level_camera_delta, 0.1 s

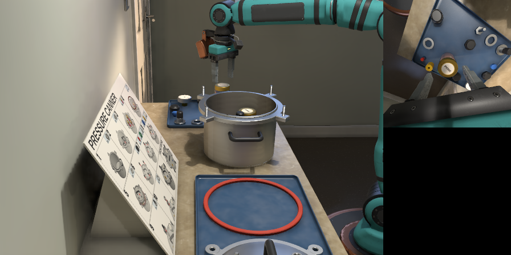R 114 449 1481, 0 100 0, -71 0 -70, 72. Camera 1439, 0 40 92, 100 0 0

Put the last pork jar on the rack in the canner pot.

R500504499
